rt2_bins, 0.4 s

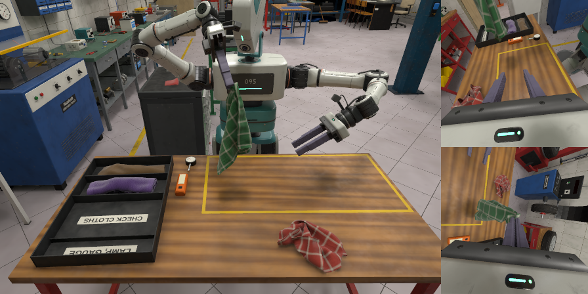R 493 -97 1258, 68 26 -68, 71 0 71, 2. L 468 150 1006, 5 -82 -57, -100 -1 -8, 50. Base. Camera 1299 -106 1535, -85 -2 -53, -1 100 -2

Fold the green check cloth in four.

0 127 130 127 153 140 96 250 128 128 128 128 128 128 155 128 128 128
